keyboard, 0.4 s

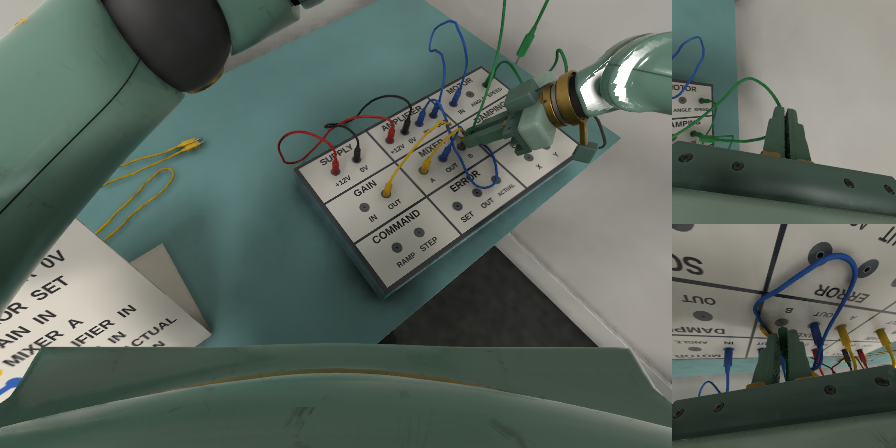R 238 408 347, -53 81 25, -43 0 -90, 11. L 241 141 437, 44 42 79, 54 -83 14, 2. Base. Head 0 66. Camera 501, 0 91 41, 100 0 0

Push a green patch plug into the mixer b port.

R> f12 x11 L> x2
